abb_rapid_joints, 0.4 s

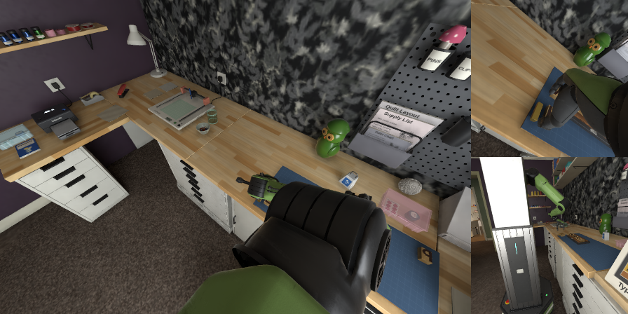R joints -28 41 114 -88 104, 270 -436 826, 0 1 -100, 11 -99 -1, 41, tips 15 8 125, 16 86 126, 6 43 74, -10 40 66. Torso joints 787. Base. Head -48 50. Camera 102 -58 1538, 43 -48 -77, -74 -67 0
MoveAbsJ [-28.5,41.3,114.3,-88.3,103.6], vmax, fine, tool0;
g_MoveTo 41.2;
Set_thumb [15.3,8.3,124.6];
Set_index [15.6,85.5,125.7];
Set_middle [6.1,43.4,74.3];
Set_ring [-9.8,40.2,65.9];
Set_torso [786.8];
Set_base [0.0,0.0,0.0];
Set_head [-48.0,49.9];

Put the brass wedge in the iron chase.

MoveAbsJ [-28.8,41.9,115.4,-89.2,104.0], vmax, fine, tool0;
g_MoveTo 41.4;
Set_thumb [15.3,8.0,124.6];
Set_index [15.6,85.7,125.7];
Set_middle [6.1,43.5,74.4];
Set_ring [-9.8,40.2,66.0];
Set_torso [762.8];
